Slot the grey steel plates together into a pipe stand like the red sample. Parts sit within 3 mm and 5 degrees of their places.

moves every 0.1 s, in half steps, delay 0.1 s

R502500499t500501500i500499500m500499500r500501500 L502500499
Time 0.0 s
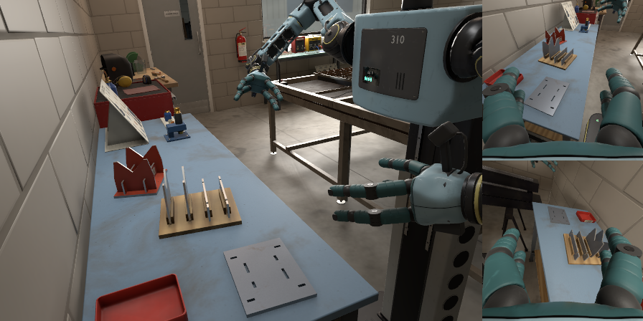C523 R507554500496531405406467493112t519434631i519566631m481566631r481434631e568489561 L541560357437525574577502564112t519566631i519434631m481434631r481566631e643564348

R502498499t500512500i500488500m500488500r500512500
R503494501
R501492502t500511500i500489500m500489500r500511500
Rt500510499i500490499m500490499r500510499
Rt500511500i500490500m500490500r500510500
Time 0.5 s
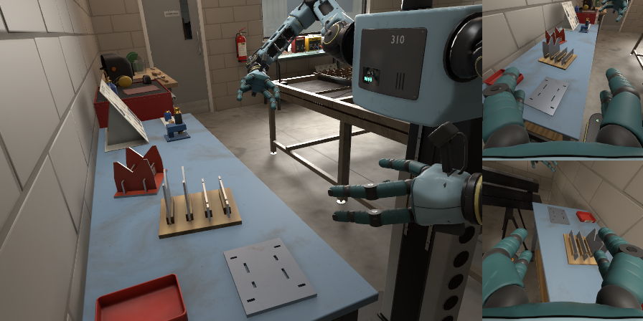C523 R507554500496531405406467493092t519446631i519555632m481555632r481445632e568489561 L541560357437525574577502564112t519566631i519434631m481434631r481566631e643564348

R502498499t500511500i500489500m500489500r500511500
Rt500512500i500489500m500489500r500511500
Rt500512500i500489500m500489500r500511500
Rt500512500i500489500m500489500r500511500
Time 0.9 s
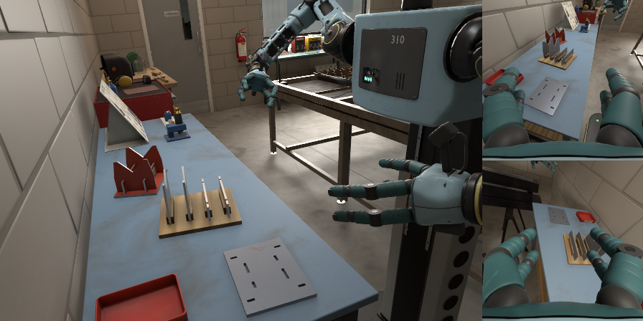C523 R507553500496531405406467493068t519459631i519543631m481543631r481457631e568489561 L541560357437525574577502564112t519566631i519434631m481434631r481566631e643564348

Rt500505500i500489500m500489500r500511500
Rt500505500i500495500m500495500r500505500
R503498501t500503500i500495500m500495500r500505500
Rt500504499i500495499m500495499r500505499
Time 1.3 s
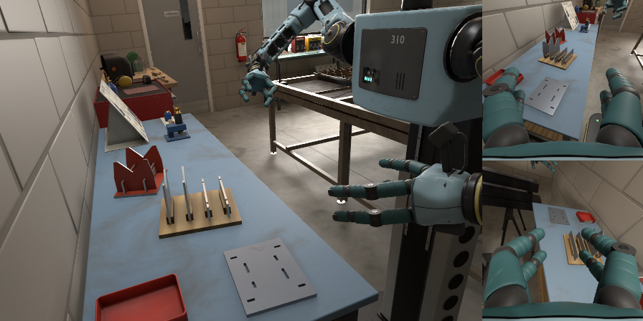C523 R507553500496531405406467493047t519469631i519532632m481532632r481468632e568489561 L541560357437525574577502564112t519566631i519434631m481434631r481566631e643564348

Rt500510498i500485497m500485497r500515497
Rt500504499i500494499m500494499r500506499
Rt500498500i500501500m500501500r500499500
Rt500495501
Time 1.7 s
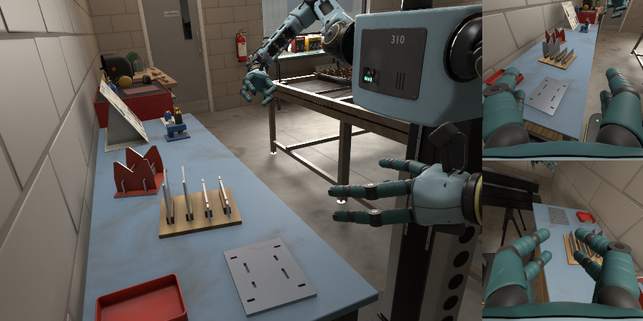C523 R507553500496531405406467493029t519477630i519522630m481522630r481478630e569489561 L541560357437525574577502564112t519566631i519434631m481434631r481566631e643564348

B500499502
B501496511
B502491527
B504485544
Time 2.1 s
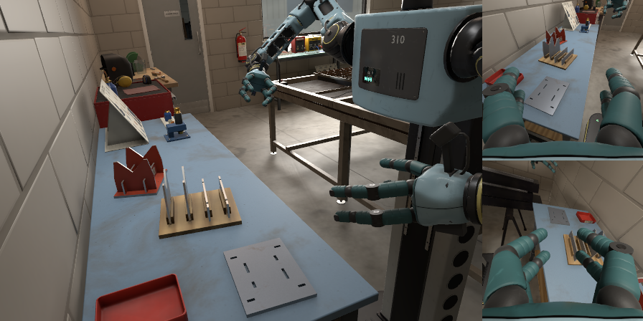C523 R507553499497531405406467492039t519472631i519527631m481527631r481473631e567489561 L542560357437524573576502565112t519566631i519434631m481434631r481566631e644564349

B505481557
R498502504 B506478565
B507477567
B507478564
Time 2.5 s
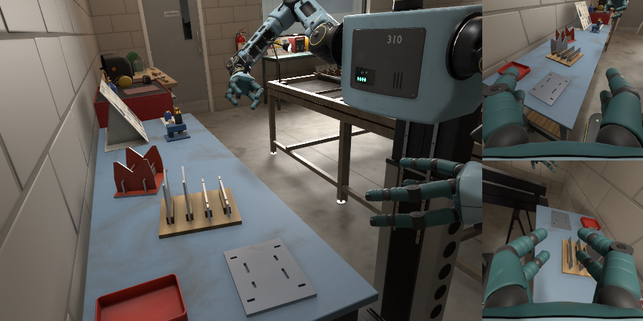C523 R496553490511531405408467478039t519472631i519528631m481528631r481472631e546489560 L552560354426525563565502576112t519566631i519434631m481434631r481566631e654564362

L500500500 B505482554
B503487539
B502493521
hold
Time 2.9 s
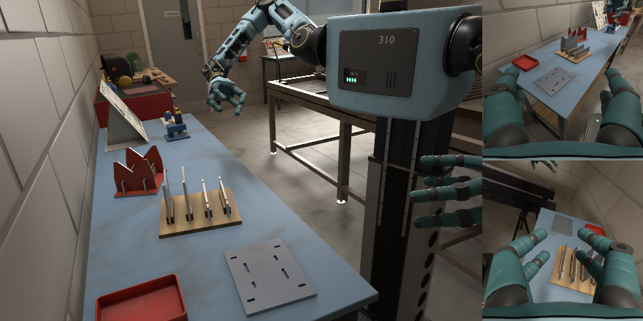C523 R485554479526531408413467464039t519472631i519528631m481528631r481472631e525489556 L562560354417525550552502585112t519566631i519434631m481434631r481566631e663564377

hold
hold
hold
hold
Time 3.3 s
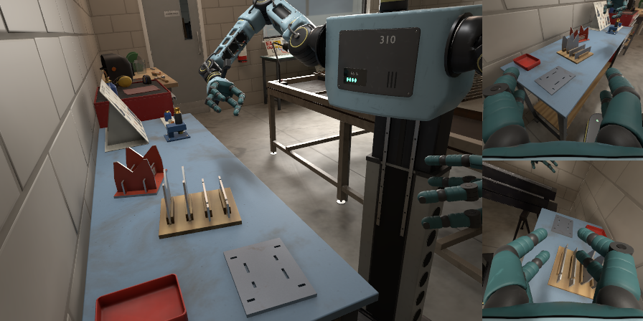C523 R485553477527531409413467463039t519472631i519528631m481528631r481472631e523489555 L564560353417525549551502586112t519566631i519434631m481434631r481566631e663564378

hold
R503500501499498503500
R506502498498494511500
R510504496495486522500
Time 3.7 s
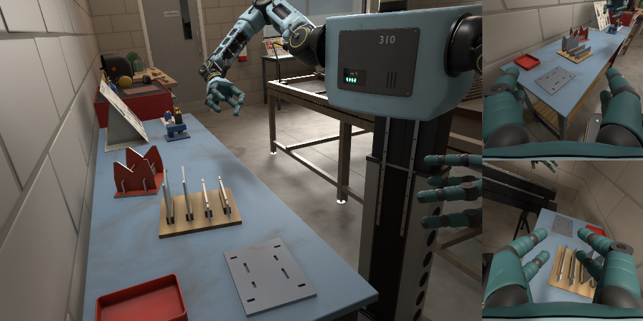C523 R485553477527531409413466463039t519472631i519528631m481528631r481472631e523489555 L564560354417525549551502586112t519566631i519434631m481434631r481566631e663564378

R513506494492478536500
R517508494488470548500
R521510492484462560500e492512503
R525514491480454572500e489514502
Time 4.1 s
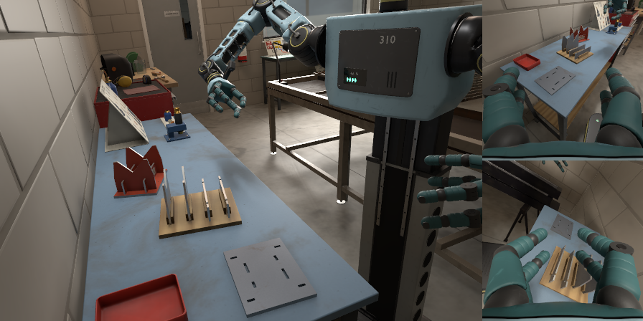C523 R487554477531532411425450456039t519472631i519528631m481528631r481472631e523491556 L564560354417525549551502586112t519566631i519434631m481434631r481566631e663564378

R527516490474446583500e488518503
R527520490468438594500e487524506
R527522490461430603500e484528505
R527524490457424611500e483530504
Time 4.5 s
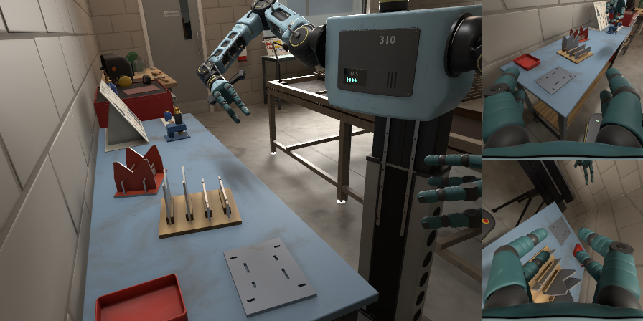C523 R491557475541537417471419449039t519472631i519528631m481528631r481472631e521494556 L564560354417525549551502586112t519566631i519434631m481434631r481566631e663564378

R524526489451416617500e483530504
R521526489444408621500e483528504
R514528489439400624500
R510528489436394626500
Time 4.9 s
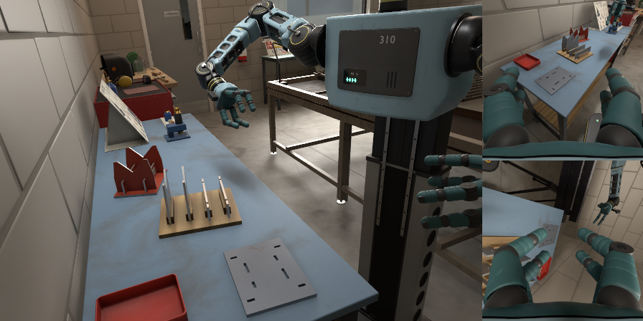C523 R495562473550547427548415479039t519472631i519528631m481528631r481472631e518499557 L564560354417525549551502586112t519566631i519434631m481434631r481566631e663564378

R502528489433388626500
R495526489433382626500
R489526486432378624500
R481522486433374618500
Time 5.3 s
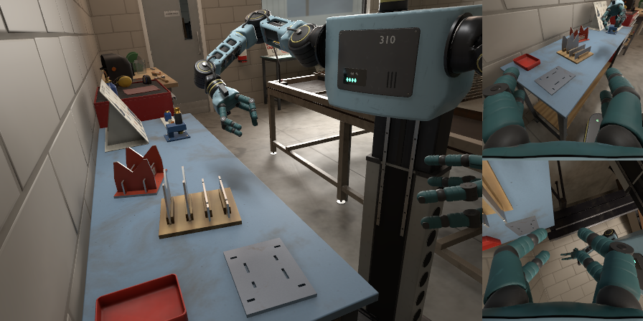C523 R496567472553561441583474549039t519472631i519528631m481528631r481472631e514505557 L564560354417525549551502586112t519566631i519434631m481434631r481566631e663564378

R477520482436372615500
R471516481441372611500
R467512478446372605500
R464506478452376599500
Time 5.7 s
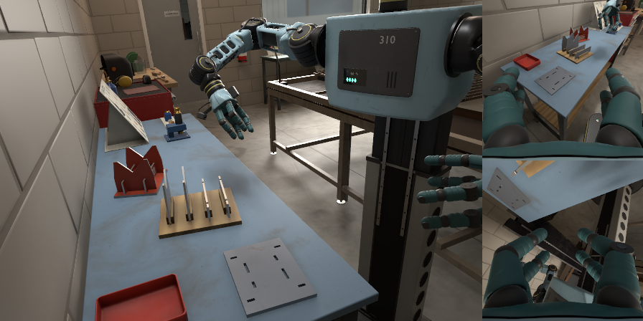C523 R492571469545576453521542588039t519472631i519528631m481528631r481472631e510510555 L564560354417525549551502586112t519566631i519434631m481434631r481566631e663564378

R462500477458380593500
R461496475463386587500
R461494475471392580500
R463492476477402572500
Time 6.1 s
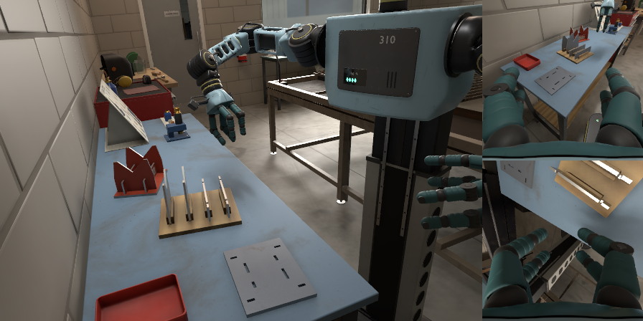C523 R485572465530586459436550558039t519472631i519528631m481528631r481472631e506514553 L564560353417525549551502586112t519566631i519434631m481434631r481566631e663564378

R467490478481412564500
R471488481486424556500
R475488483488436548500
R481488486491448539500
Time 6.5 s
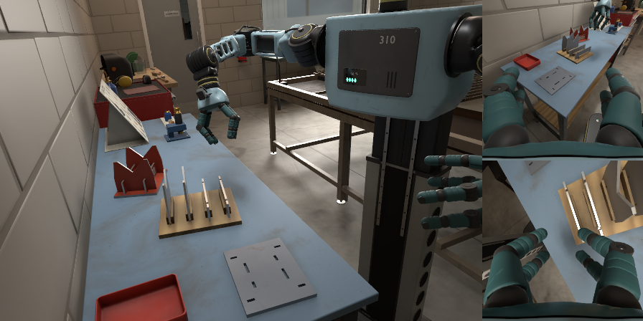C523 R478571461517591462403521508039t519472631i519528631m481528631r481472631e503516551 L564560353417525549551502586112t519566631i519434631m481434631r481566631e663564378

R486490490495462529500
R491494494497476518500
R496496498499488510500
hold
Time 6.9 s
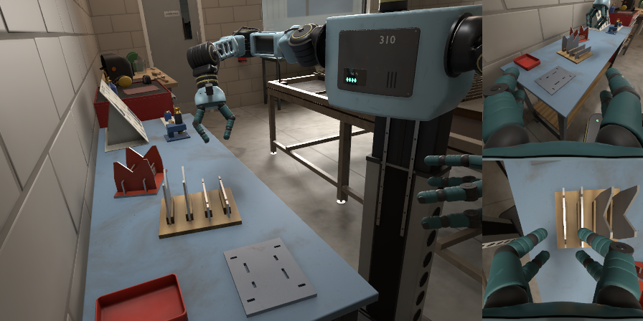C523 R475569459509592462402502482039t519472631i519528631m481528631r481472631e501517550 L564560353417525549551502586112t519566631i519434631m481434631r481566631e663564378

hold
R501520502498500501500t500503500i500497500m500497500r500503500
R500542500t500512500i500489500m500489500r500511500
R500572500i500489500m500489500r500511500
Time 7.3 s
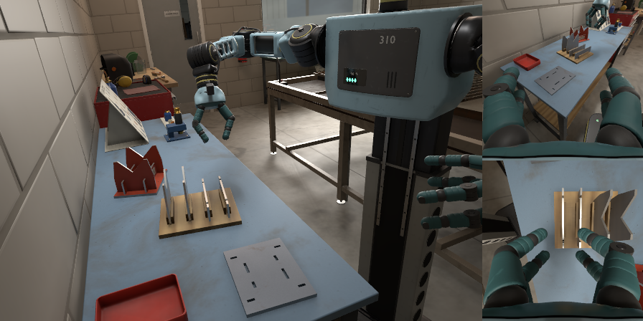C523 R475570459508592462402500480039t519472631i519527631m481527631r481473631e501517550 L564560353417525549551502586112t519566631i519434631m481434631r481566631e663564378

R500592500t500502499i500496499m500496499r500504499
R501608502499500503500t500511496i500482494m500482494r500518494
R501612502t500503499i500496499m500496499r500504499
R504608502t500513496i500483494m500483494r500517494
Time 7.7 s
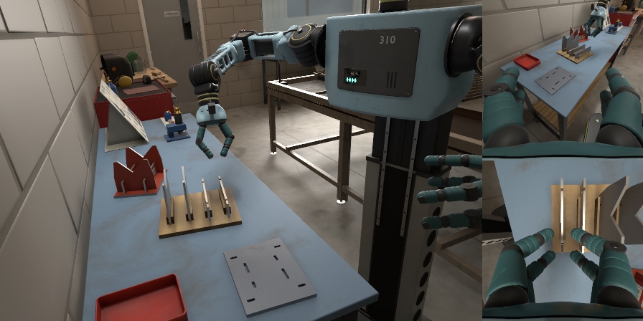C523 R474584458508592461402500480019t519482630i519517630m481517630r481483630e500519549 L564560353417525549551502586112t519566631i519434631m481434631r481566631e663564378

R504598502t500498502i500504503m500504503r500496503
R504580502500500500500t500504499i500493498m500493498r500507498
R504562502t500494503i500508504m500508504r500492504
R501538502r500493503
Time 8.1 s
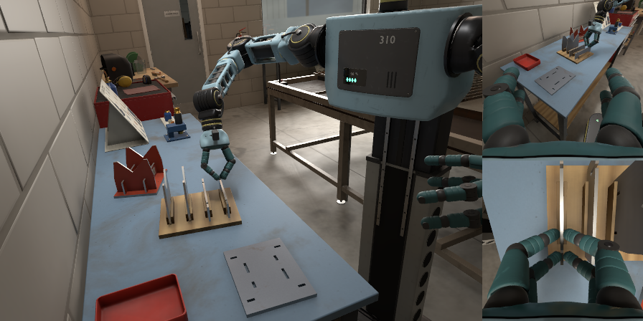C523 R475601458508592461402500480004t519488629i519509629m481510629r481490629e498524546 L564560353417525549551502586112t519566631i519434631m481434631r481566631e663564378

Ri500508503m500508503r500492503
R501504502m500504501r500496501
Rr500499500
Ri500501500
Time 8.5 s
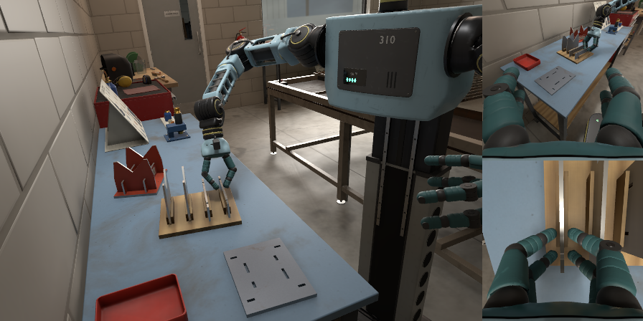C523 R474606458508592461402500480014t519485631i519515631m481516631r481484631e497526545 L564560353417525549551502586112t519566631i519434631m481434631r481566631e663564378

hold
hold
R501502502t500505500i500495500m500495500r500505500
hold
R503504501i500495500m500495500r500505500
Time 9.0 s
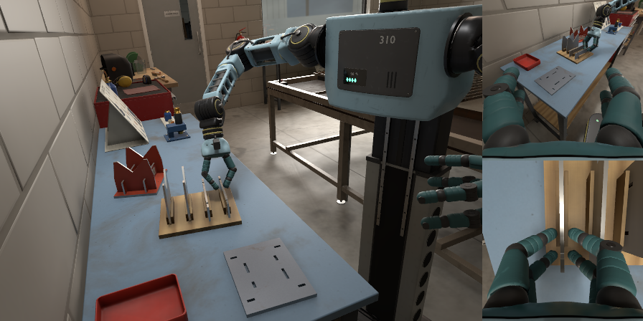C523 R474606459507592461402499480011t519487631i519514631m481514631r481486631e497526545 L564560353417525549551502586112t519566631i519434631m481434631r481566631e663564378

Rt500505500i500495500m500495500r500505500
R503502501t500505500i500495500m500495500r500505500
Rt500505500i500495500m500495500r500505500
Rt500501500i500499500m500499500r500501500
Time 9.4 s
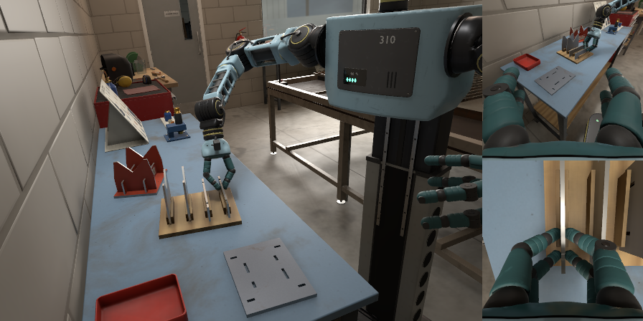C523 R475607458507592461402499480002t519492631i519510632m481510631r481491631e497526545 L564560353417525549551502586112t519566631i519434631m481434631r481566631e663564378

Rt500510495i500484492m500484492r500516492
Rt500520488i500470480m500470480r500529481
Rt500526482i500461470m500462470r500538471
R501500502t500525483i500463471m500463471r500536472
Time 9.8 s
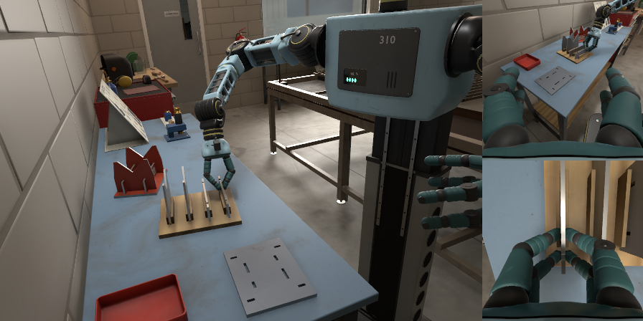C523 R475607458507592461402499480000t519493630i519508631m481508631r481493631e497526545 L564560353417525549551502586112t519566631i519434631m481434631r481566631e663564378

Rt500524484i500463471
R501490502m500464472
R501476502
R501456502500500500500
R501438502
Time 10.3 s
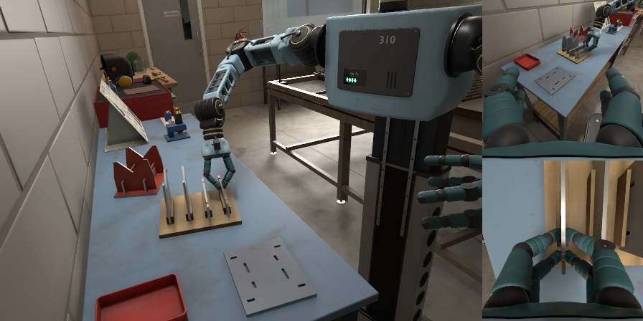C523 R475606459507592462402500480000t519494630i519508631m481508631r481493630e497526545 L564560353417525549551502586112t519566631i519434631m481434631r481566631e663564378

R501418502
R503402501
R502390499
R502388499
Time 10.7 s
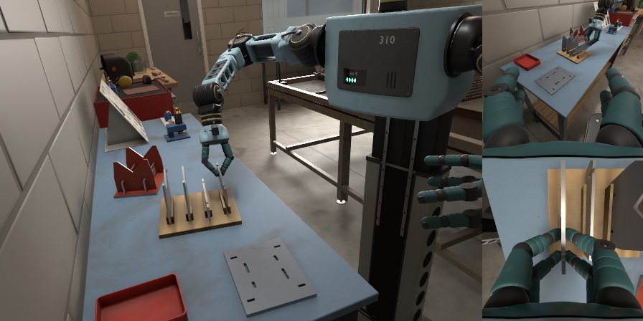C523 R474594459507592462402499480000t519494630i519508631m481508631r481493630e499522548 L564560354417525549551502586112t519566631i519434631m481434631r481566631e663564378

R502398499
R503416501
R503442501
hold
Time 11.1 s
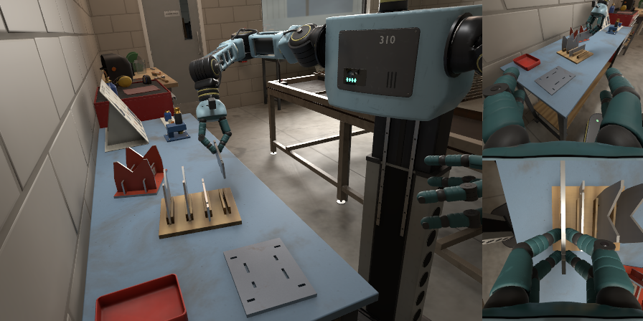C523 R475577459507592462402499480000t519494630i519508631m481508630r481493630e501518550 L564560353417525549551502586112t519566631i519434631m481434631r481566631e663564378

hold
hold
hold
R506498480
